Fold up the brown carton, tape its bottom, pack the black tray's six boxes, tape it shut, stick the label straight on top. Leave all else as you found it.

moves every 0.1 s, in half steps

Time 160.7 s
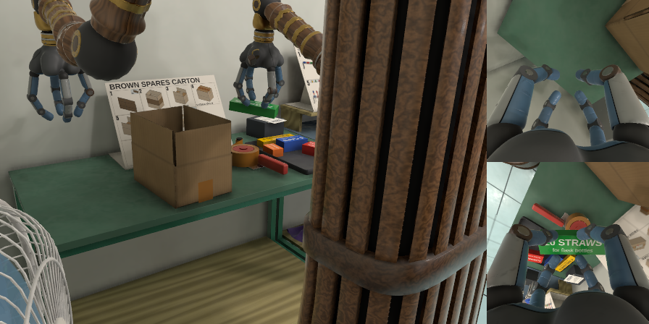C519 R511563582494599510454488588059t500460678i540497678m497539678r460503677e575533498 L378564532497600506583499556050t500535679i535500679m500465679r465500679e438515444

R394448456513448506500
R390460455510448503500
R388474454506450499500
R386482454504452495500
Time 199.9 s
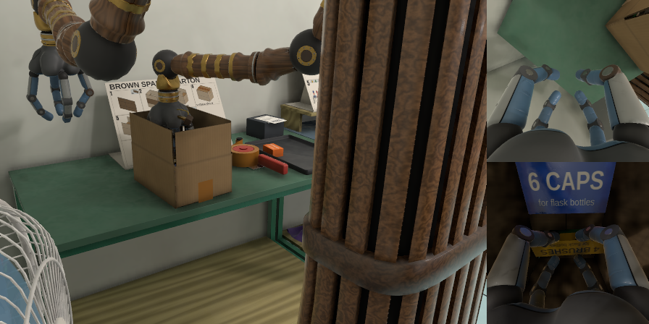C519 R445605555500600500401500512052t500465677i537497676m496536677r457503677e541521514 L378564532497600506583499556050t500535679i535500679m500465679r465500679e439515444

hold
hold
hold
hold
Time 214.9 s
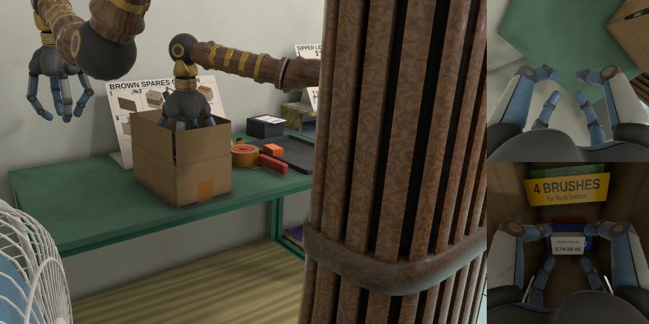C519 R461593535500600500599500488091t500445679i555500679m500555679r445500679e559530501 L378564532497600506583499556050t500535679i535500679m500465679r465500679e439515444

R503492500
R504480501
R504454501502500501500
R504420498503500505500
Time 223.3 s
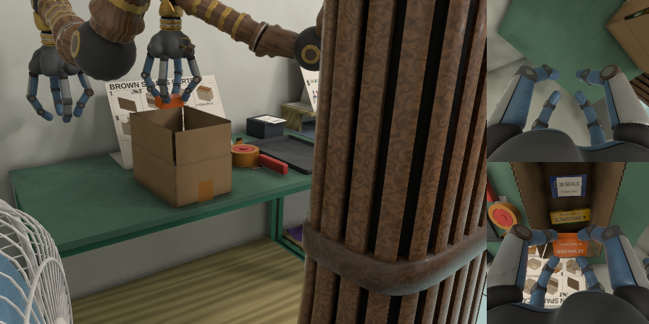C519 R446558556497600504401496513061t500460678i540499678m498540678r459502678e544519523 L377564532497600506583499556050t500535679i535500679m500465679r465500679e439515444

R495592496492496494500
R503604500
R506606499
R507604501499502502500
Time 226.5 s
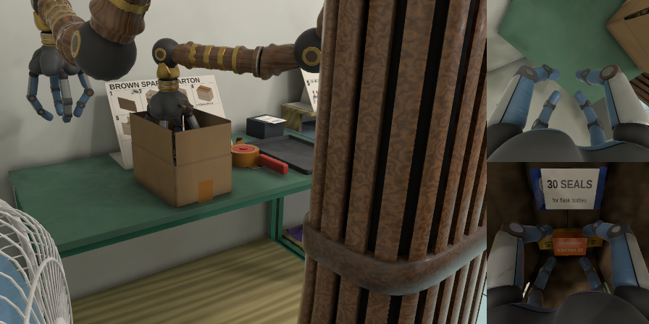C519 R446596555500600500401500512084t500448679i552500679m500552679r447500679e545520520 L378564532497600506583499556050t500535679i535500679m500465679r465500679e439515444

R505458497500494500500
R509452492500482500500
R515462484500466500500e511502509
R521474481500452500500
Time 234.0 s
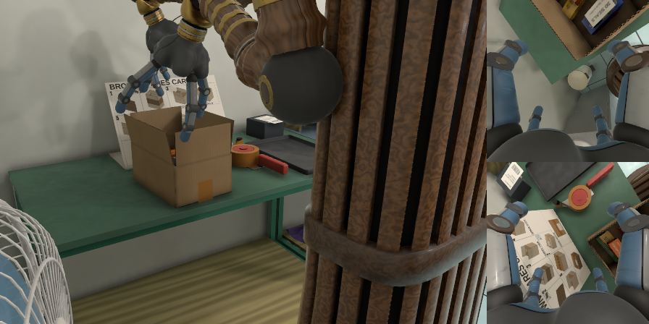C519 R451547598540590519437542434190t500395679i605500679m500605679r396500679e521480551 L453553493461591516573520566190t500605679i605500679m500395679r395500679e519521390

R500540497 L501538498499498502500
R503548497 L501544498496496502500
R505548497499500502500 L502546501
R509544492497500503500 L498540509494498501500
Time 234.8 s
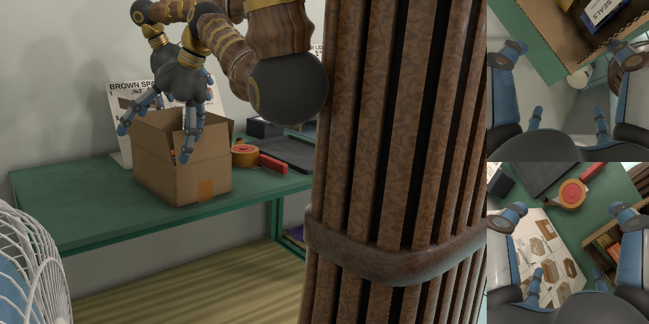C519 R454564593541590514436539433189t500395679i605500679m498604679r396500679e523485547 L450568498460591508570525567189t500604679i605500679m500395679r395500679e514523397

R524522460491494498500m503501500 L480518538506492502500t500501499
R520530462491488495500 L485528534510488503500
R515538466489484494500m506505499 L489536530515486504500
R510544472489484494500m507507498 L492544522516488505500t500503499
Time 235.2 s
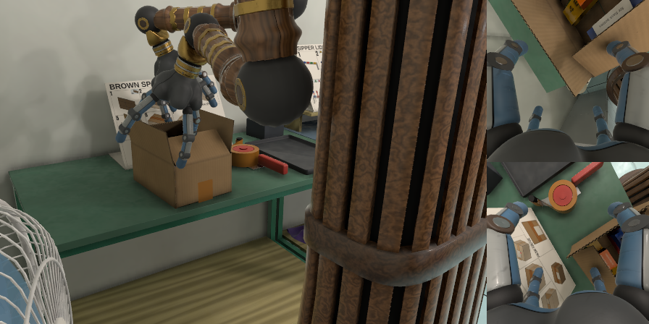C519 R458569587540591511440535428185t500395679i605500679m495600680r396500679e527491544 L447573505458590510565522572188t500603679i605500679m500395679r395500679e510524401

R505548478489488494500m508508498 L496546517515490504500t500503499
R503544484490498497500m507508498 L501542511510498503500
R500536487491508498500m505507498 L504536508506510502500
R499524489497520497500 L508524509500520503500
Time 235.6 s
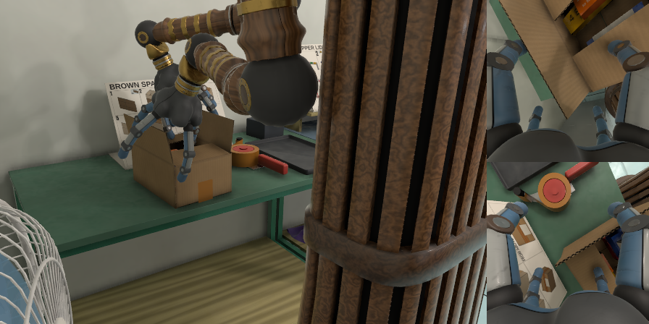C519 R458580582543590503443530424190t500395679i605500679m504605679r396500679e522488542 L446583510456588518564516575190t500605678i605500679m500395679r395500679e512524399

R494510488500528497500m500505498 L510510510497528503500t500502500
R496502486501532498500m499504498 L510500510493532502500
R499500486504536501500 L508498512490534502500
R502498488505538504500i500503500m497502499 L504498511489536501500
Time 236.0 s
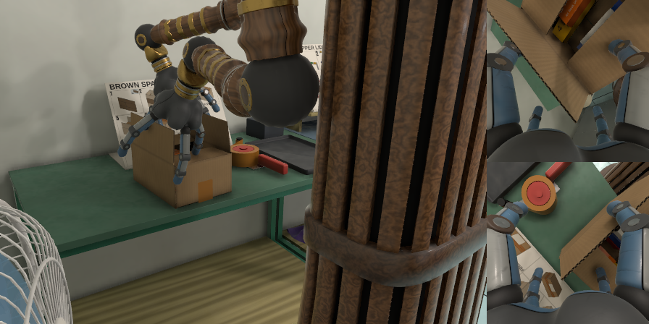C519 R458581580543590493429530436192t500395679i604498679m508607678r396500679e516483542 L447584512459588524576518562191t500606678i605498679m500395679r395500679e512524398

R504498488508536506500i501504500m493501500 L505498509485534496500i500503500
R503498493511534509500m491500501 L505496507481532492500i500504500
R504498495513532513500i502507500m490500501 L506494502479532488500t500500501i501506500
R501496498516530518500i503507499m493499501 L508494499477530484500t500499501i502507500
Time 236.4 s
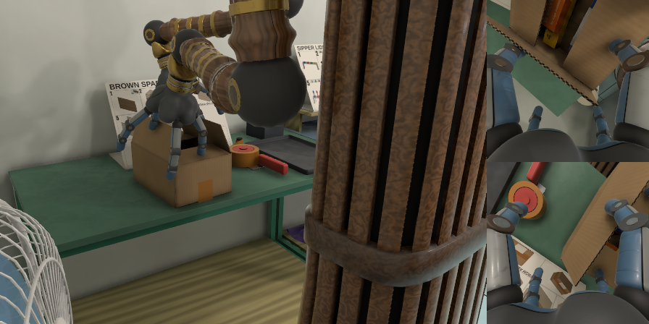C519 R458581578535593487414527457194t500395679i603493679m502608678r396500679e526491542 L447583514469592525589519541192t500607678i604494679m500395679r395500679e507525401

R497494500518528522500m499497501 L511492496477526481500i501508500
R493496502518528525500i500513500m501497501 L515494494476526478500t500499500i499509501
R489502504518530525500i498515501 L521500494475530477500t500499500i497511502
R487514503518530522500i497516501m501499500 L523512493474530479500i496512502
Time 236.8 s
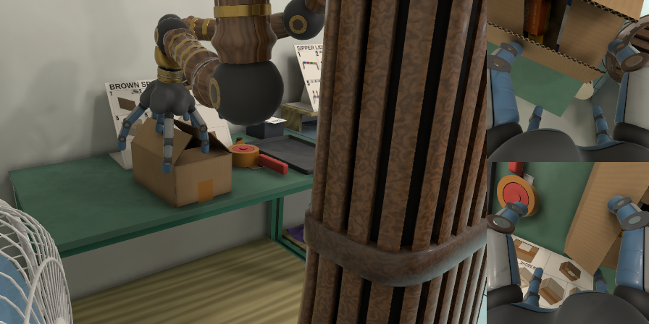C519 R456580579515599493403513479191t500395679i608494678m499606679r396500679e539503538 L449581513488598513597509521190t500605679i609492677m500395679r395500679e500526409

R485524503516528521500i496513501m501499500 L522520495475526480500i494513502
R487526503515522517500i495512501 L517522498481516479500i493513502
R490520502513516513500 L510516503484504479500i492513502
R494512501509510508500i494506502 L503508505486488479500i492510502
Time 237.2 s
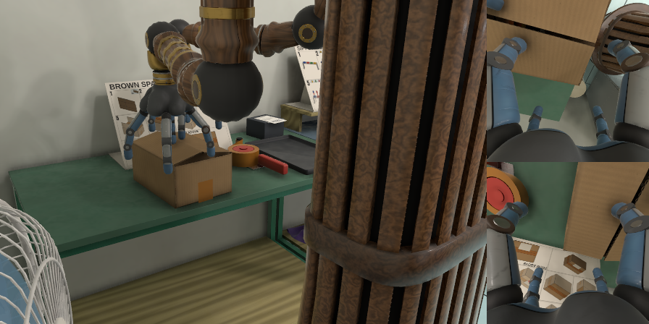C519 R453585580502600500400502494190t500395679i608506678m500605679r396500679e544508533 L452585513503600502599497512190t500605679i607503678m500395679r395500679e492526416

R498506499506504505500i494504502 L497502510494478479500
Ri493504502 L494504513501474483500i494505501
Ri493503502 L495510516506472487500i498497501
Ri493502502 L495516519510470490500i500494501
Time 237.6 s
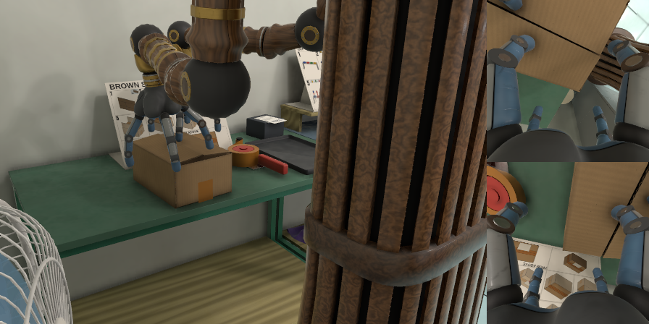C519 R453586580500600501400500495190t500395679i606508678m500605679r396500679e546509532 L452586516515599506594484531190t500605679i600513679m500395679r395500679e489526419

Ri493497502 L496522520515472494500i501491501
Ri493496502 L499528517518478497500i502491500
Ri493495502 L500532513520482498500i502491500
Ri494497502 L499534507520488501500i502492500
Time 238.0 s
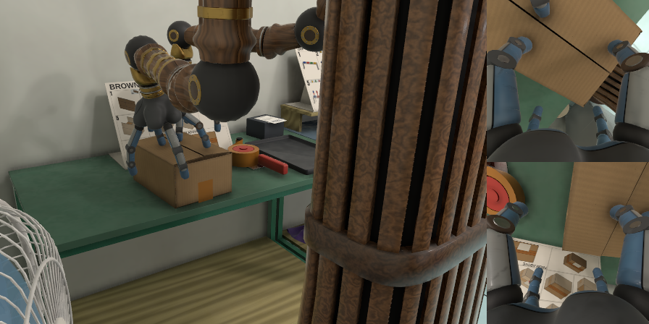C519 R452586580500600501400500496190t500395679i605506678m500605679r396500679e545509532 L451591521515596524587476544190t500605679i603508679m500395679r395500679e493526414

Ri494497502 L502534501519494505500i501491500
Ri494496502 L503528497515498504500i500494501
R502500501i498495501 L501522496506498502500t500499500i499493501
R502498501503500500500i503497500 L503516497499498502500i497492501
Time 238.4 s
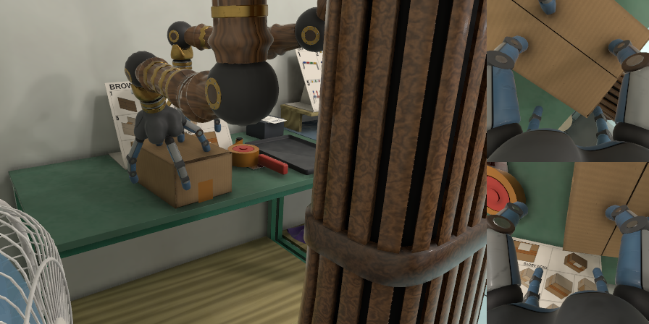C519 R453586580500600502400500496190t500395679i600501680m500605679r396500679e546509532 L450596522512592537586472542191t500606679i608505678m500395679r395500679e499526409

R500498500i505498499 Li496491501
Ri504500499 L503510497494500501500i495490501
Lt500497501i495490502
Li494490502
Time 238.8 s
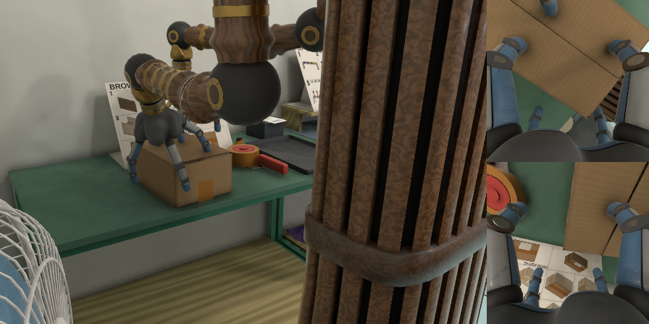C519 R452586581500600503400500496190t500395679i604500679m500605679r396500679e545509532 L451596522512591539586471541191t500606678i608501678m500395679r395500679e500526408

hold
Li493491502
R503492500t500506500i496500500m500495500r505500500e502496510 Lt500497501i492491502
R504482501t500512500i490500500m500489500r510500500 Lt500496501i491492503
R512466504500504500500t500512500i489500500m500488500r511500500
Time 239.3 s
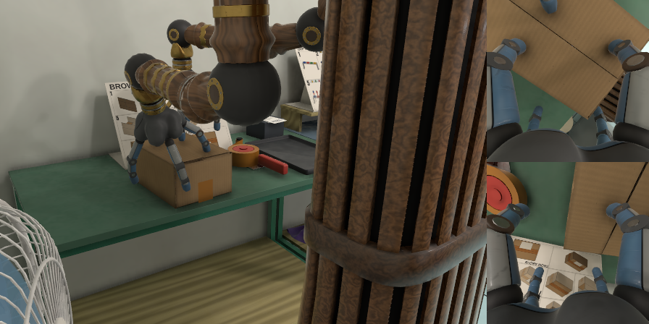C519 R453585581500600503400501496184t500398679i602500679m500602679r399500679e546509533 L451596522512591539586471541191t500606678i608500678m500395679r395500679e500526408

R522450505499508502500t500508499i490500499m500489499r511500499 Li490492503
R543448507499518504500t500504500i490500500m500489500r511500500 Li490493503
R572456509501536508500t500504500i489500500m500488500r511500500 Li489493503
R596468511500552513500t500505500i488500500m500487500r512500500 Lt500496502
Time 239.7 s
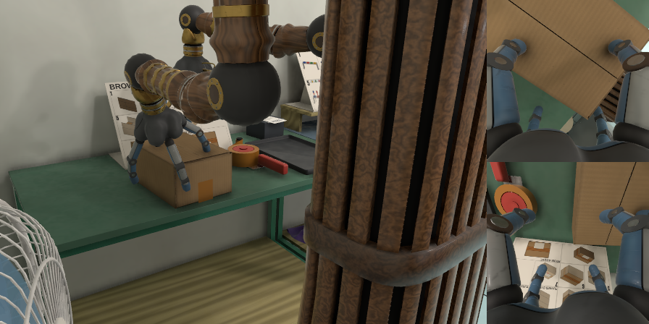C519 R462574583497600504401496512156t500410679i587500679m500585679r414500679e555514528 L451596522512591539587471541191t500606678i607499678m500395679r395500679e500526408

R616480512499564514500t500507500i489500500m500488500r511500500 Li489493503
R625490511499570514500t500508500i489500500m500488500r511500500 Lt500495502i488494503
R623496507500572516500t500509500i489500500m500488500r512500500
R614508499500572516500t500509500i488500500m500488500r512500500 Li488495503
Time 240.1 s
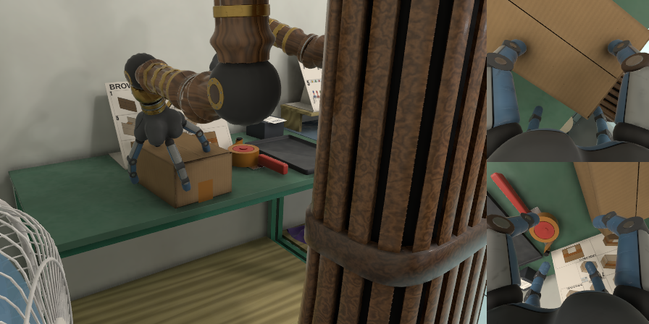C519 R488570585486599507421484559132t500419679i574500679m500571679r428500679e572523510 L451596522512591539586471541190t500605679i607499678m500395679r395500679e500526408

R603526491500574516500t500509500i488500500m500488500r512500500 Li487495503
R589546479500576516500t500509500i488500500m500488500r512500500
R576564469500578516500t500510500i488500500m500488500r512500500
R567568464502576517500t500512500i488500500m500488500r512500500 Li486496504
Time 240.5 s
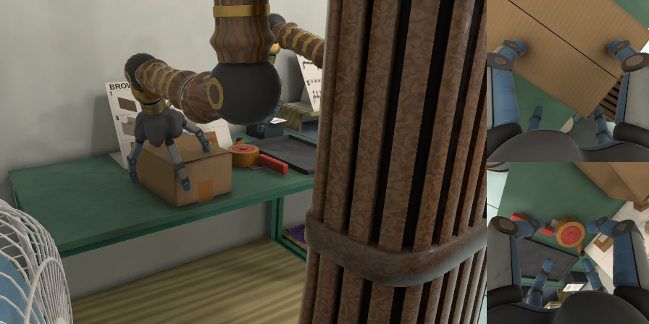C519 R508580582480596517470477593107t500430679i560500679m500557679r442500679e583526486 L451596522512591539586471541190t500605679i606499678m500395679r395500679e500526409

R562564465502570517500t500512500i487500500m500488500r512500500 Lt500495501
R551552472501556514500t500512500i487500500m500494500r511500500
R534536481501538508500t500513500i494500500m500495500r506500500
R517520488502522504500t500513500i495500500m500496500r504500500 Li485497504
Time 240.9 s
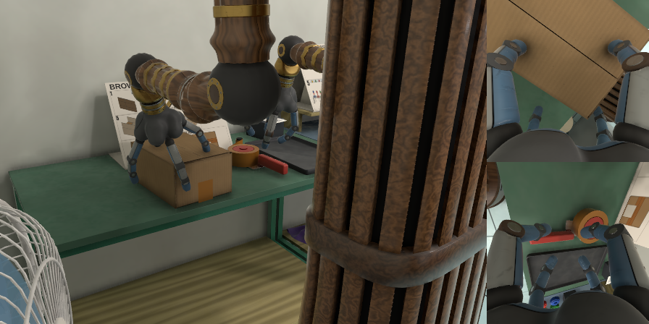C519 R518590576479594526511476597084t500444679i547500679m500547679r453500679e588525469 L451596522512591539586471541190t500605679i606499678m500395679r395500679e499526409

R507508495t500502499i497500499m500497499r503500499
Rt500503499i491500498m500491498r508500498
Rt500504500i499500500m500499500r501500500 Li485497504
Rt500506499i497500499m500497499r503500499 Lt500494502i484497504
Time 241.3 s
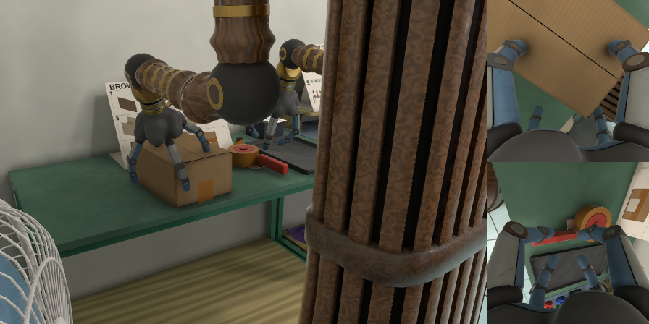C519 R520592576479594528518476595069t500452678i540500678m500541678r459500678e588525467 L451596522512591539586471541190t500605678i606499678m500395679r395500679e500526409

Rt500507498i494500498m500495498r506500498
R500504500t500499500i502500500m500502500r498500500 Li484498504
R502514504t500500501i504500501m500503501r496500501
R505532509m500505502 Li483498504
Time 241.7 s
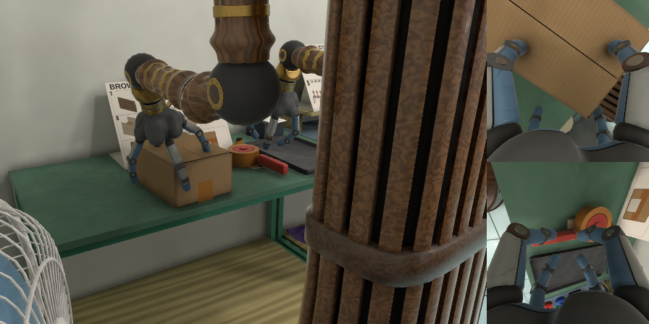C519 R520594576480594528517476595066t500456678i541500678m500541677r459500678e588525468 L450596522512591539586471541190t500605679i606499679m500395679r395500679e500526409

R508548512
R507558511 Lt500493502
R505560509500500500500
R505554507 Li483498504
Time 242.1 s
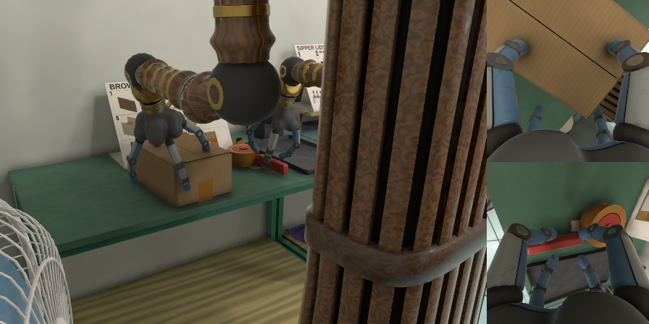C519 R521606579480594527517476596067t500456679i543500679m500543679r456500678e587525471 L450596522512591539586471541190t500605679i605499679m500395679r395500679e500526409

R503544503
R501532498
R501518496
R501510496 Lt500493502
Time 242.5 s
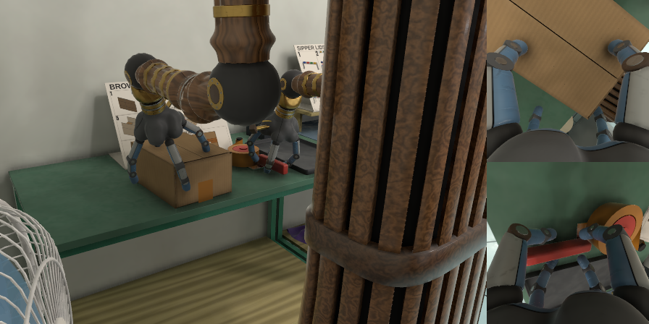C519 R521614580480594527517476596067t500456679i543500679m500543679r456500678e587525472 L450596523512591539586471541190t500605679i605500679m500395679r395500679e500526408

Li483498504
hold
R500498500 Li482499504
Lt500492502
hold
Rt500502500i498500500m500498500r502500500
Rt500505500i496500500m500496500r504500500
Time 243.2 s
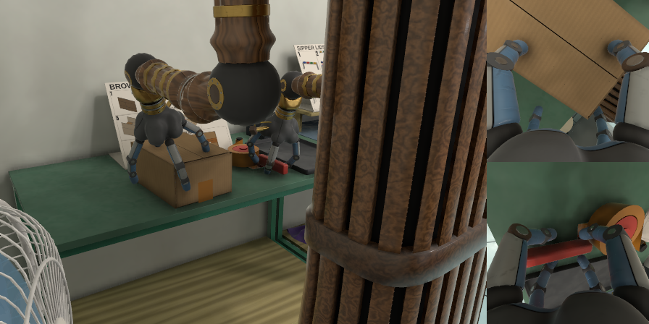C519 R521615580480594527517476595066t500457679i543500679m500543679r457500679e587525473 L450596523512591539586471542190t500605679i605500679m500395679r395500679e500526408

Ri495500500
Rt500505500i495500500m500496500r504500500 Li483498505
Rt500505500i495500500m500496500r504500500
Ri495500500m500496500r504500500
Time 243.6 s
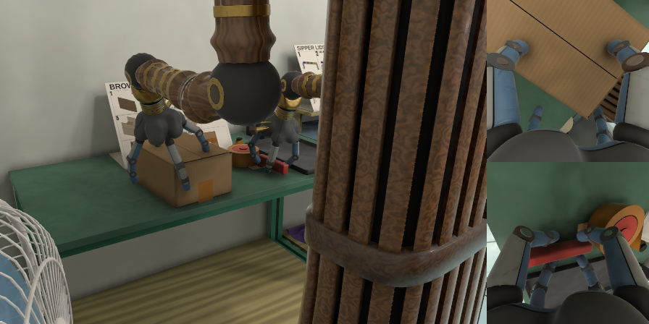C519 R521615580480594527517476595054t500464679i537500679m500538679r462500679e587525473 L450596523511591539586471542189t500604679i604500679m500395679r395500679e500526408

Rt500505500i495500500m500496500r504500500
Rt500505500i495500500m500496500r504500500
Ri495500500m500496500r504500500 Lt500493502
Rt500505500i495500500m500496500r504500500 Li484498503
